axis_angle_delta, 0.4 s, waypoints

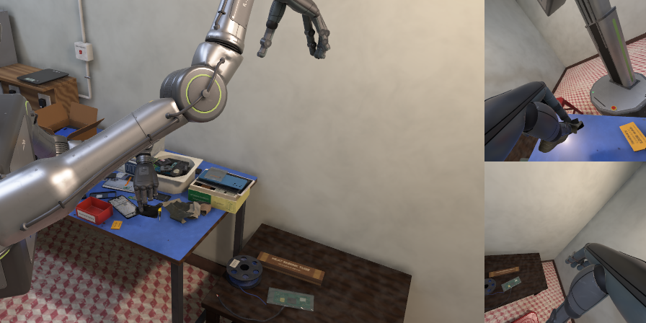R 739 33 818, 0 0 -100, 100 0 0, 114, tips 18 -13 147, 25 124 148, 5 125 149, -15 125 145, -33 123 122. L 422 489 111, -2 -19 -98, 14 97 -19, 0, tips 13 -47 148, 20 -62 150, 8 -54 75, -12 -51 66, -26 -49 60. Camera 302 -856 1054, 31 82 -48, 94 -32 7

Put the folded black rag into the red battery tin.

right position: 0.0 0.0 0.0; rotation: 0.44 -0.90 0.05 0.1
left position: -13.6 10.6 0.3; rotation: 0.06 0.00 -1.00 15.5; thumb: 0.9 -3.2 -1.4; index: 0.6 3.3 -1.7; middle: 0.0 0.0 0.0; ring: 0.0 0.0 0.0; little: 0.0 0.0 0.0
